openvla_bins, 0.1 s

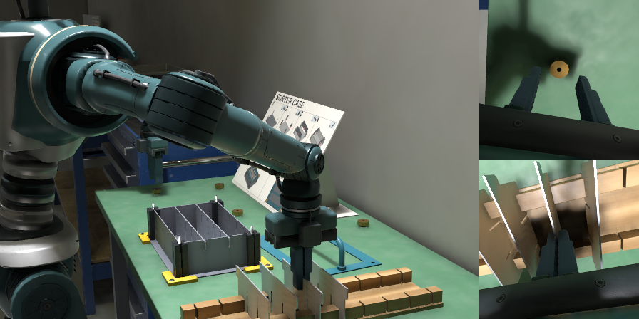R 104 206 1146, 3 97 23, 94 -10 32, 2. L -237 50 1915, 3 97 23, 41 20 -89, 46. Base. Camera 529, -3 -97 -23

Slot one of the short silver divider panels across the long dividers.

128 114 124 128 128 128 0 128 128 128 128 128 128 106 128 128 128
